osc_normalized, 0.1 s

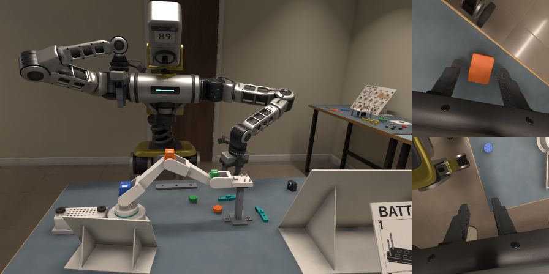R 208 -161 327, 0 0 -100, 100 -6 0, 35. L 248 263 34, -24 -10 -97, -40 91 0, 57. Base. Camera 1268 3 513, -95 14 -28, 14 99 4

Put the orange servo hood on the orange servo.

[0.000, 0.000, 0.000, 0.000, 0.000, 0.000, 0.36, -0.003, 0.004, -0.014, 0.000, 0.000, 0.000, -0.04, 0.000, 0.000, 0.000]
